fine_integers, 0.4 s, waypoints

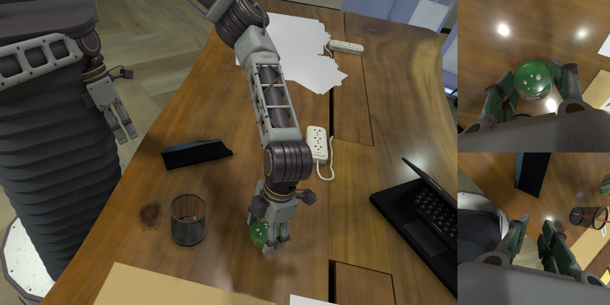R 244 158 130, 37 23 -90, 92 -17 34, 28. L 621 340 47, -1 0 -100, 98 -18 -1, 68. Camera 922 -29 717, -58 44 -69, 54 84 9
24422,15751,12991,22468,19684,6783,2785,62130,33998,4693,-24061,-20118,83,6778

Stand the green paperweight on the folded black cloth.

24339,15743,13002,22430,19705,6815,2784,62147,33953,6519,-24064,-20142,37,5972
